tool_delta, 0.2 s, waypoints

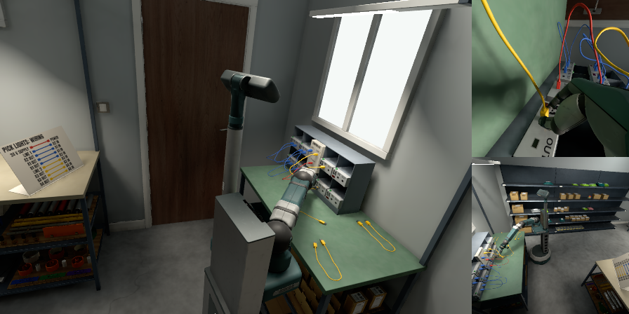R 614 843 1483, 74 62 26, -33 -1 94, 5, tips 16 31 124, 16 57 125, 7 45 62. Base. Camera 918, 4 41 91, 100 -10 0

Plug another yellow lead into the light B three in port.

R498501501499500500495t500513496i502487495m500500500 B500500500
